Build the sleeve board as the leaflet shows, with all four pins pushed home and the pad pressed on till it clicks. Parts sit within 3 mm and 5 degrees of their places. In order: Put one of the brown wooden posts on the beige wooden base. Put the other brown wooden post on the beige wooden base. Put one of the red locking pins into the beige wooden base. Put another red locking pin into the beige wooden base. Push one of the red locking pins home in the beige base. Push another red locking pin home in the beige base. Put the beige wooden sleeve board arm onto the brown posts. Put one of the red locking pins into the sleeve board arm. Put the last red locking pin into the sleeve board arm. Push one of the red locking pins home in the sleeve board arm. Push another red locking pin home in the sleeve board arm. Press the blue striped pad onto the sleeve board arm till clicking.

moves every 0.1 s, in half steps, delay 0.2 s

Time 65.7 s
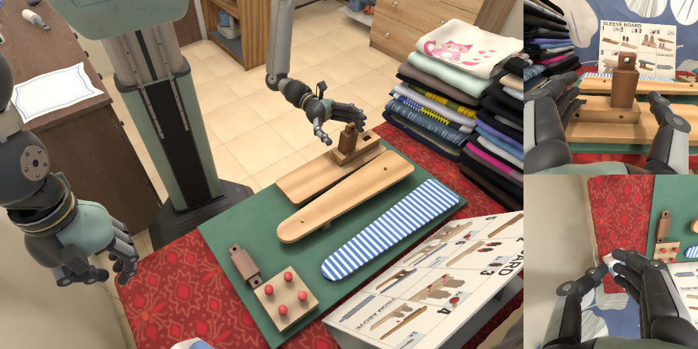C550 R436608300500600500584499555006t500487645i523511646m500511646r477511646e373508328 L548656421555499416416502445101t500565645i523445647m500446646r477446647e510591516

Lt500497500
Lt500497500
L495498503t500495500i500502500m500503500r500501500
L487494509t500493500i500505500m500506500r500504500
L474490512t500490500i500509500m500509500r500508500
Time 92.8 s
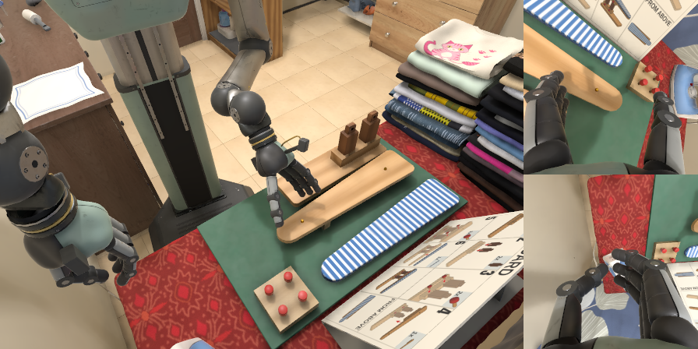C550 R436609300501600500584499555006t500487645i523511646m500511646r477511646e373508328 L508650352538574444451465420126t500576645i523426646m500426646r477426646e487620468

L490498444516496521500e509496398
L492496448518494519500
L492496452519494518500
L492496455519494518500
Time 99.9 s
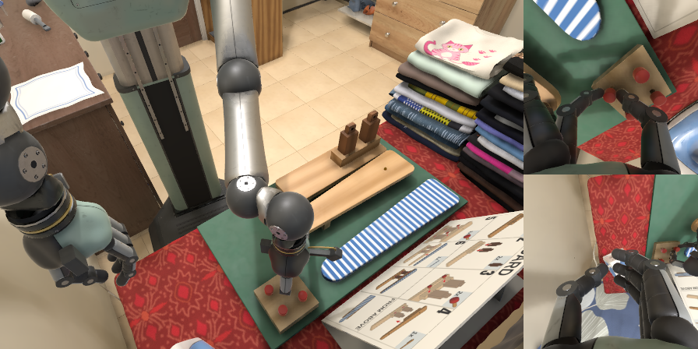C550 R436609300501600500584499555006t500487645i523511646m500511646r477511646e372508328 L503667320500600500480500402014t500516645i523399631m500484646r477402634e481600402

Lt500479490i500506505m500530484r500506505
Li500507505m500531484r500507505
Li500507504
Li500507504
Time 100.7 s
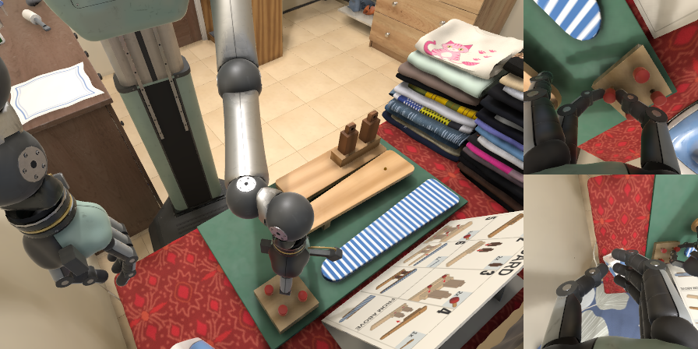C550 R436609300501600500584499555006t500487645i523511646m500511646r477511646e372508328 L503666321500600501480501402012t500515644i523416642m500485646r477409638e481600402

L501486502i500504502r500507504
L499484503r500507504
L499484503r500507504
L499486503
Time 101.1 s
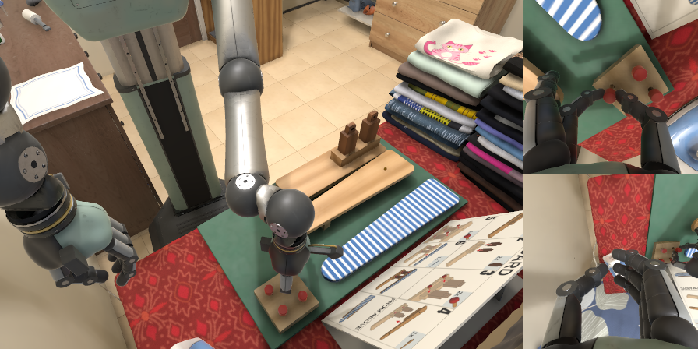C550 R436609300501600500584499555006t500487645i523511646m500511646r477511646e372508328 L503664321500600500480500402012t500515644i523421645m500485646r477417642e482600402

L501486502
L502486503
L502486503
L499486503
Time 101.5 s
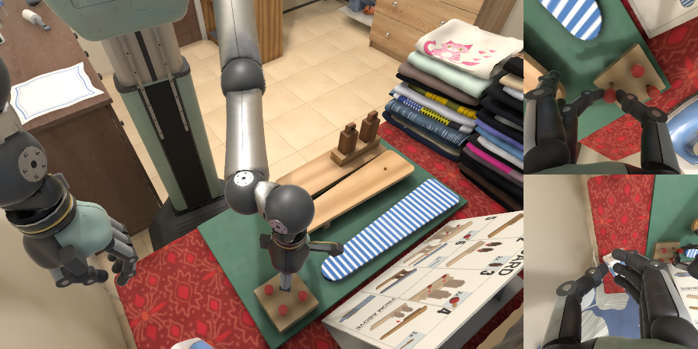C550 R436609300501600500584499555006t500487645i523511646m500511646r477511646e372508328 L503661320500600500480500402012t500515644i523422645m500485646r477421645e483600402

L501484502
L501486502
L499486503
L499486503
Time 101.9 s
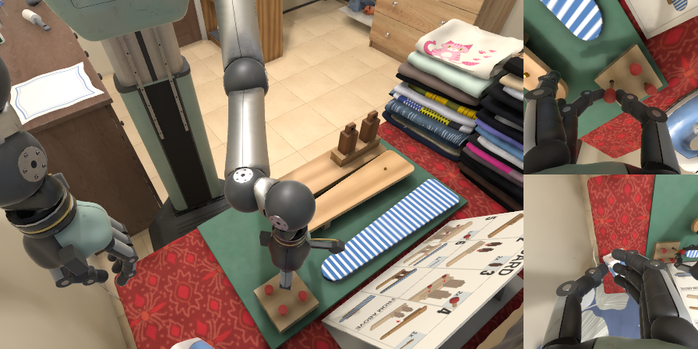C550 R436609300501600500584499555006t500487645i523511646m500511646r477511646e372508328 L504659320500600500480500402012t500515644i523422645m500485646r477422645e485600402

L501486504
hold
hold
hold
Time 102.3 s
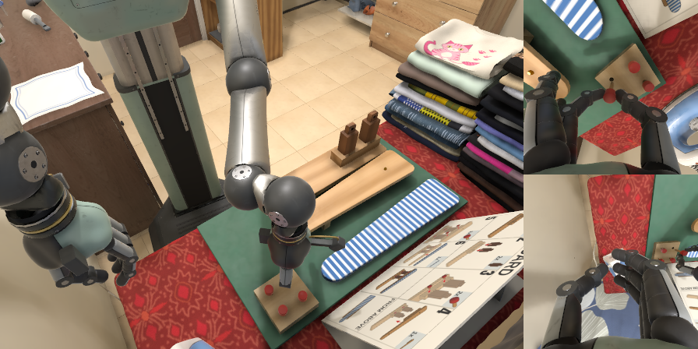C550 R436609300501600500584499555006t500487645i523511646m500511646r477511646e372508328 L503657321500600500480500402012t500515644i523422645m500485646r477422645e486600402

L502494506495502496500
L502490511488502493500
L503486519483504492500
L505482526481506489500
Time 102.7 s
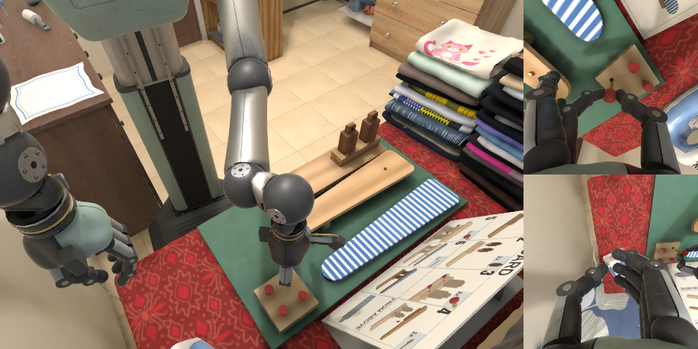C550 R436609300501600500584499555006t500487645i523511646m500511646r477511646e372508328 L504656321502600496479497402012t500515644i523422645m500485646r477422645e487602405

L505482530480508487500
L505482533478508486500
L504484536477508484500
L505486537476508482500
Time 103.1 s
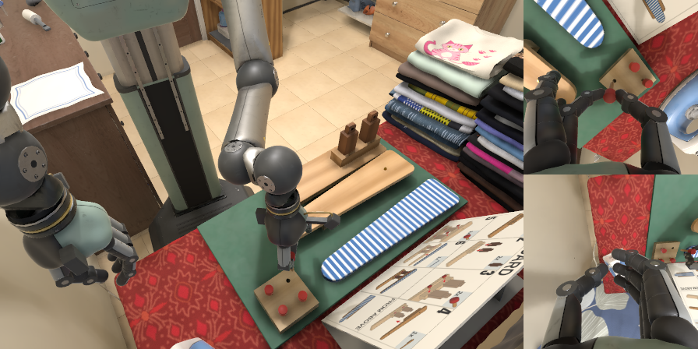C550 R436609300501600500584499555006t500487645i523511646m500511646r477511646e372508328 L505652326511597480473484405012t500515644i523422645m500485646r477422645e491610418

L506490542478508481500
L508492545481508479500
L508492548481506479500
L508492552482506481500
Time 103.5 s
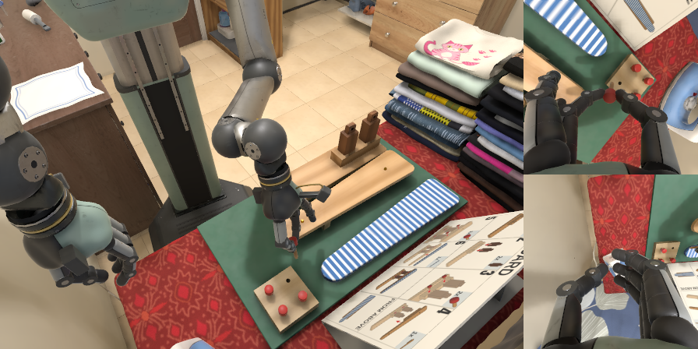C550 R436609300501600500584499555006t500487645i523511646m500511646r477511646e372508328 L507650335523590464464474411012t500515644i523422645m500485646r477422645e493616434

L509492557484506479500
L511494560485504477500
L511496560485504477500
L512496562486504478500e510498587
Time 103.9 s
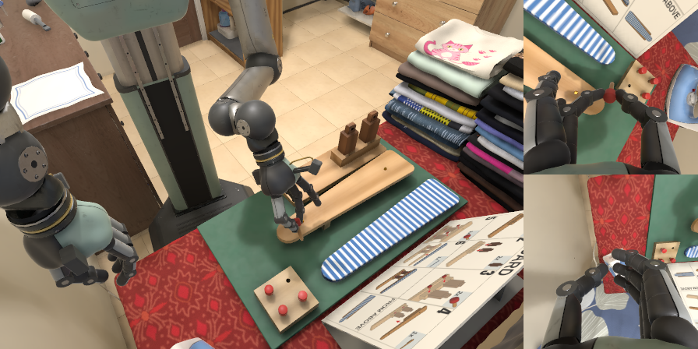C550 R436609300501600500584499555006t500487645i523511646m500511646r477511646e372508328 L509648346535581452456469416012t500515644i523422645m500485646r477422645e493620452

L510496563487502477500
L511498564487502477500
L513498566490502478500
L514498568492502477500e522480569
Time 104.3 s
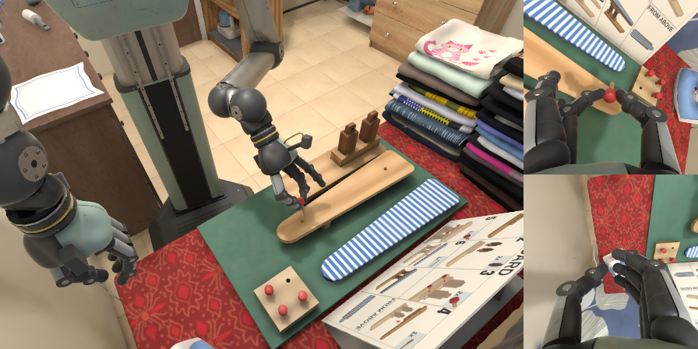C550 R436609300501600500584499555006t500487645i523511646m500511646r477511646e373508328 L512648361547568443448469420012t500515644i523422645m500485646r477422645e496619471

L514498568491500475500e513478570
L513498566491502475500e493478577
L511500564492502477500
L510500563492502477500
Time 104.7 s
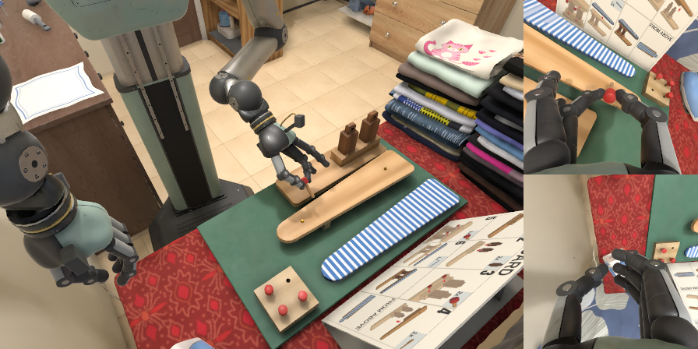C550 R436609300501600500584499555006t500487645i523511646m500511646r477511646e373508328 L515647373556556439442474423012t500515644i523422645m500485646r477422645e498614487

L510502563492502477500e504474557
L510504565493502476500e488472561
L508506567493502476500
L508510569493502478500
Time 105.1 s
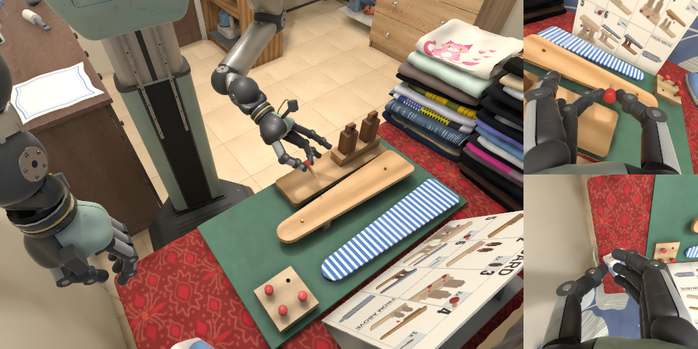C550 R436609300500600500584499555006t500487645i523511646m500511646r477511646e373508328 L517647387563543435437480425012t500515644i523422645m500485646r477422645e498608501

L508514569495502477500
L506514568495504477500e492472542
L507516565496504479500e482474541
L510518563497504478500
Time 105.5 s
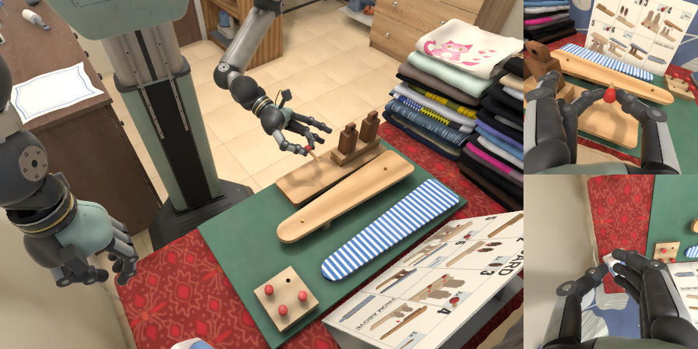C550 R436609300500600500584499555006t500487645i523511646m500511646r477511646e373508328 L519650401568529432432488427012t500515644i523422645m500485646r477422645e498601511

L513518556497506478500e488482525
L517518551496506479500e482484524
L523520545496506479500
L527522540497506478500
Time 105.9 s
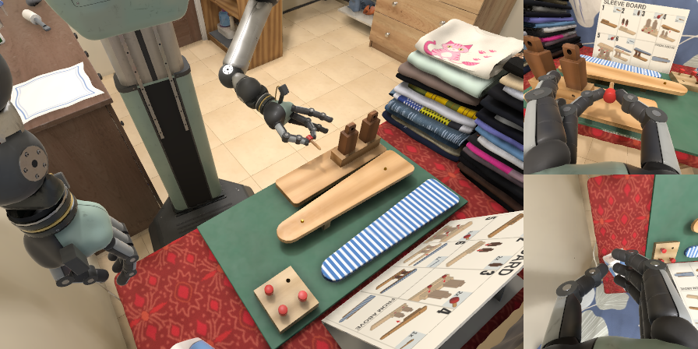C550 R436609300501600500584499555006t500487645i523511646m500511646r477511646e373508328 L522654413568516429428498431012t500515644i523422645m500485646r477422645e495596518

L532526537498506479500
L534530537500506481500
L532530534502508482500
L530530531502508482500e491510494
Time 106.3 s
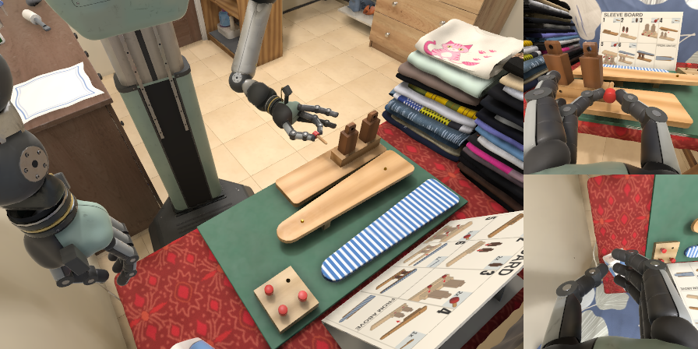C550 R436609300500600500584499555006t500487645i523511646m500511646r477511646e373508328 L529659421566505425425508434012t500515644i523422645m500485646r477422645e495597517

L528526524502506484500e481512493
L520524520502506489500
L518520512
L516516506501500497500
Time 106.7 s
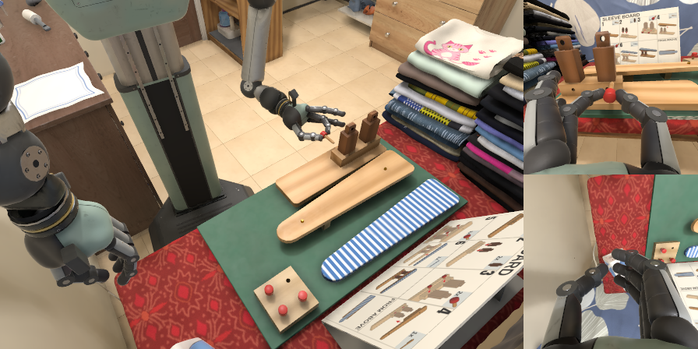C550 R436608300501600500584499555006t500487645i523511646m500511646r477511646e373508328 L534665427562499422423518439012t500515644i523422645m500485646r477422645e493599516

L514514500
L511512498
L508508497
L503506498
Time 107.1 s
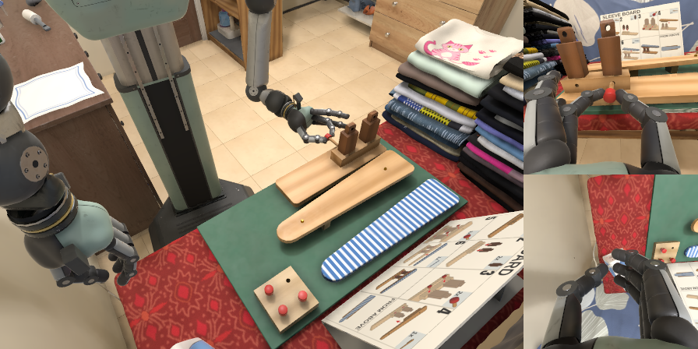C550 R436609300500600500584499555006t500487645i523511646m500511646r477511646e373508328 L538668427562498421423519439012t500515644i523422645m500485646r477422645e492601513

L501502497
hold
hold
hold
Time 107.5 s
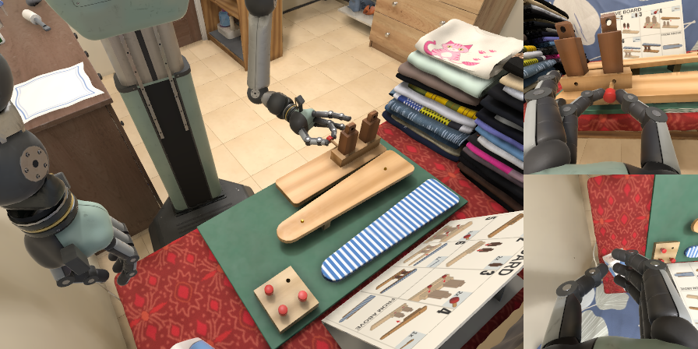C550 R436609300500600500584499555006t500487645i523511646m500511646r477511646e373508328 L538669426562498422423519439012t500515644i523422645m500485646r477422645e492602512

hold
hold
L497500499
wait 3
L497498499
L496498498
L495500496
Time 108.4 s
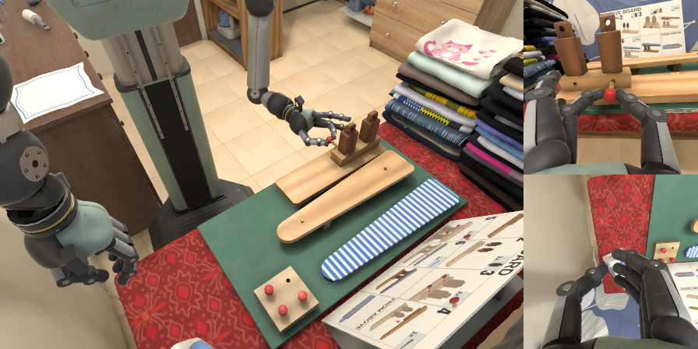C550 R436609300500600500584499555006t500487645i523511646m500511646r477511646e373508328 L538670426562498422423519439012t500515644i523422645m500485646r477422645e492602512

L498500497
L501498497
L502498496
L502498496
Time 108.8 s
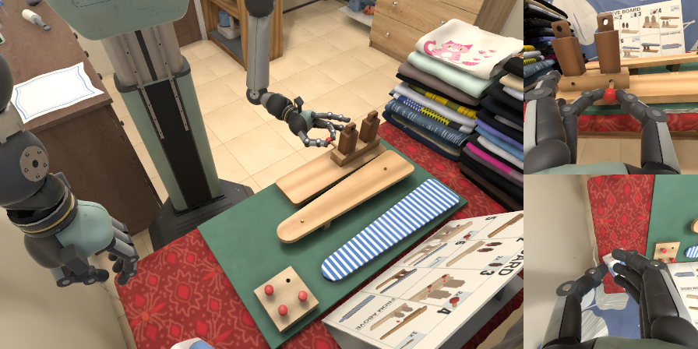C550 R436609300500600500584499555006t500487645i523511646m500511646r477511646e373508328 L538670425562498422423519439012t500515644i523422645m500485646r477422645e492602512

hold
L501498497
L502500496
L502500496
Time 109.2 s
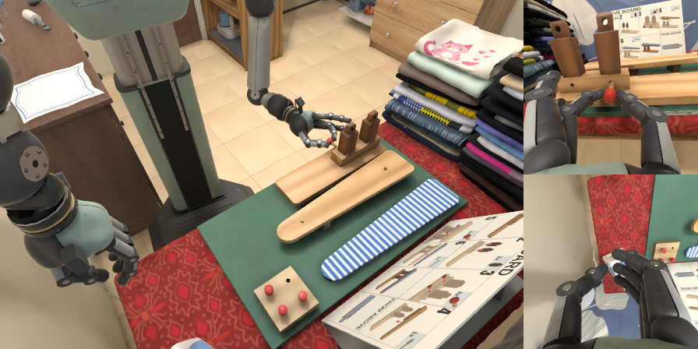C550 R436609300500600500584499555006t500487645i523511646m500511646r477511646e373508328 L538670424562498422423519439012t500515644i523422645m500485646r477422645e492602512

L502498496
L501498497
L502498496
L502500496
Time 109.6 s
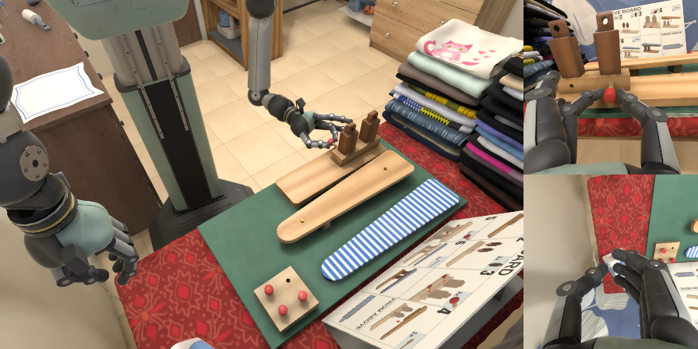C550 R436609300500600500584499555006t500487645i523511646m500511646r477511646e373508328 L539670423562498422423519439012t500515644i523422645m500485646r477422645e492603511

L501500494
L501498494
L503498493
L504498495
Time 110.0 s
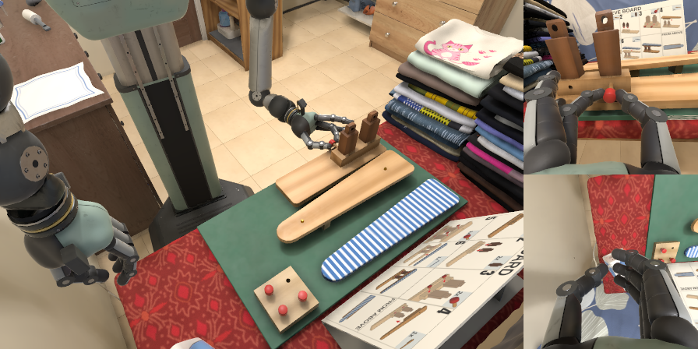C550 R436609300500600500584499555006t500487645i523511646m500511646r477511646e373508328 L540670422562498422423519439012t500515644i523422645m500485646r477422645e493603510

L502498496
L501498494
L503498493
hold
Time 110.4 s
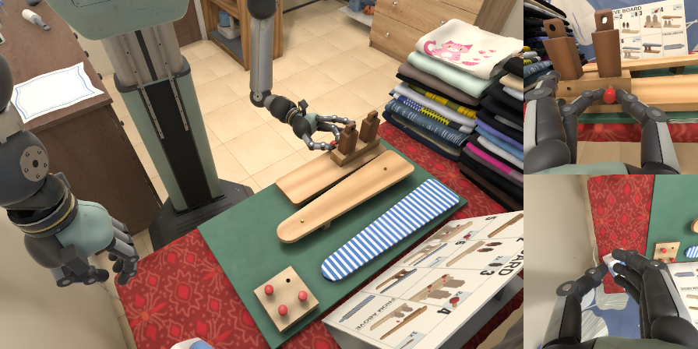C550 R436609300500600500584499555006t500487645i523511646m500511646r477511646e373508328 L541669421562498422423519439012t500515644i523422645m500485646r477422645e493603510

hold
hold
L500500500
L501500497
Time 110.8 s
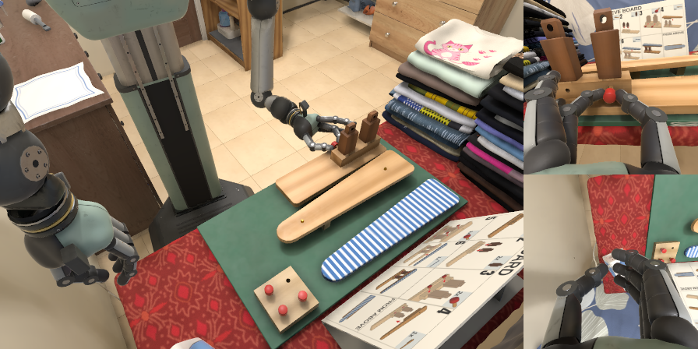C550 R436609300500600500584499555006t500487645i523511646m500511646r477511646e373508328 L541669420562498422423519439012t500515644i523422645m500485646r477422645e494603510

L501498497
L501498497
L501500497
L502500496
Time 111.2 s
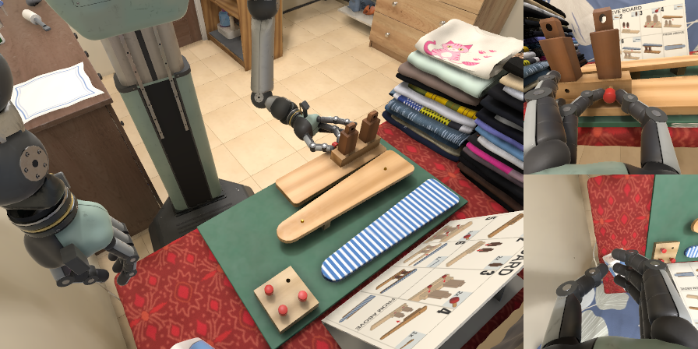C550 R436609300500600500584499555006t500487645i523511646m500511646r477511646e373508328 L542669420562498422423519439012t500515644i523422645m500485646r477422645e494603509

L502498496
L501498497
L501500497
L501500497
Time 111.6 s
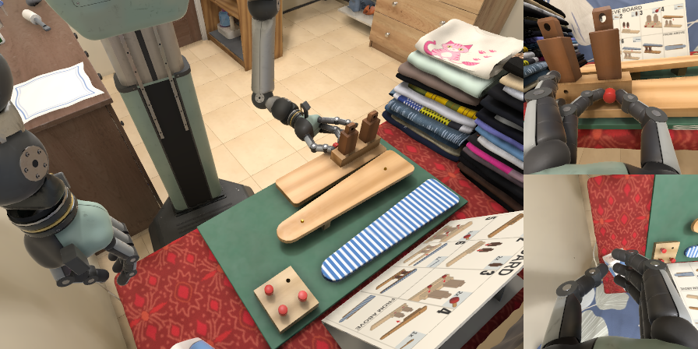C550 R436609300500600500584499555006t500487645i523511646m500511646r477511646e373508328 L542669419562498422423519439012t500515644i523422645m500485646r477422645e494604509

L502500496
L501500494
L498498501
hold
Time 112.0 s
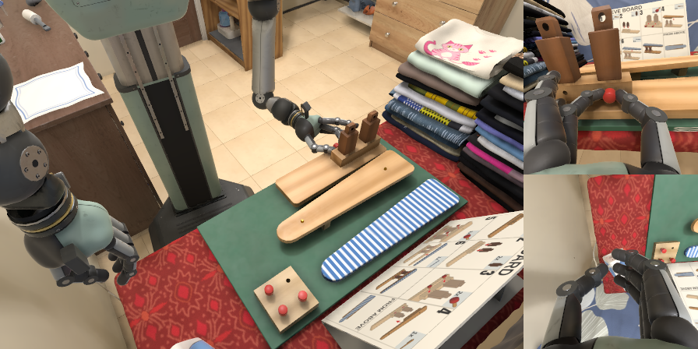C550 R436608300501600500584499555006t500487645i523511646m500511646r477511646e373508328 L542670418562498422423519439012t500514644i523422645m500485646r477422645e494604509

hold
hold
hold
hold
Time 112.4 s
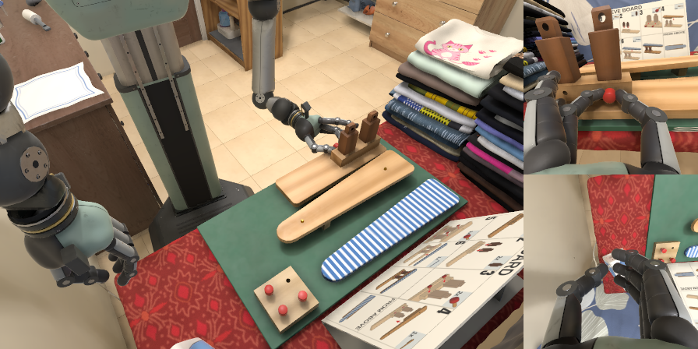C550 R436609300500600500584499555006t500487645i523511646m500511646r477511646e373508328 L542669418562498422423519439012t500514644i523422645m500485646r477422645e494604509

Lt500487494m500522490
Lt500497499m500506498
Lt500501500m500500501
Lm500499500
Lt500501500
Lt500501500m500500499
Lt500504500m500498499
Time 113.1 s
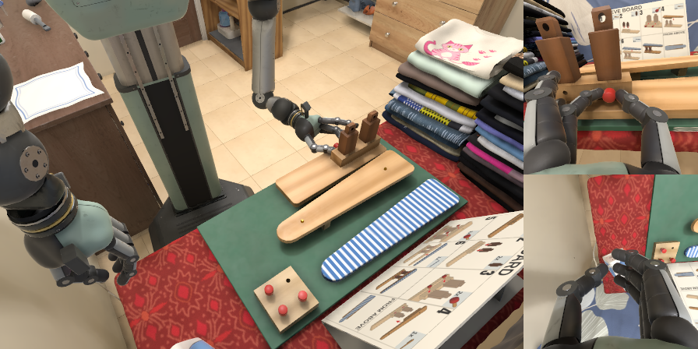C550 R436609300500600500584499555006t500487645i523511646m500511646r477511646e373508328 L542669418562498422423519439016t500516644i523422645m500482647r477422645e494604509

Lt500505500m500497499
Lt500505500
Lt500505500m500499500
hold
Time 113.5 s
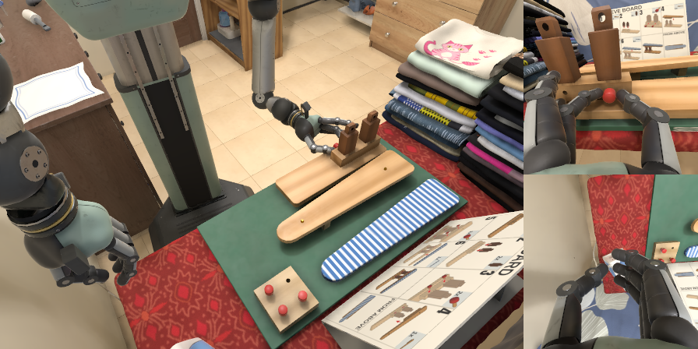C550 R436609300500600500584499555006t500487645i523511646m500511646r477511646e373508328 L542669418562498422423519439021t500518644i523422645m500480646r477422645e494604509

hold
L498498501m500501500
L494498506
L492498513
L486496522i500490495m500500501r500490495
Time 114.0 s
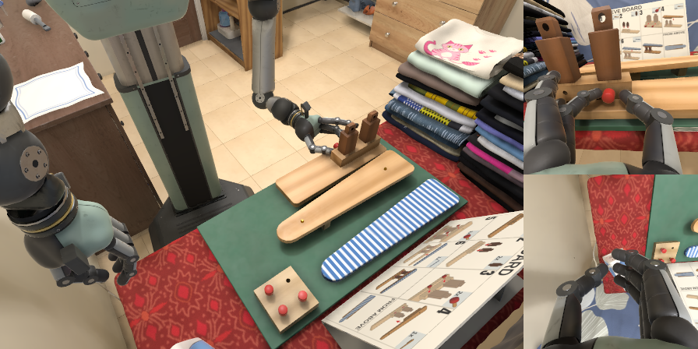C550 R436609300500600500584499555006t500487645i523511646m500511646r477511646e373508328 L542669419562498422423519439024t500522644i523422645m500480646r477422645e494603509

L482494524t500500501i500486492m500499501r500484490
L485492517i500483489r500483489
L491492508t500500501i500485489r500486490
L495494503i500489492r500490493
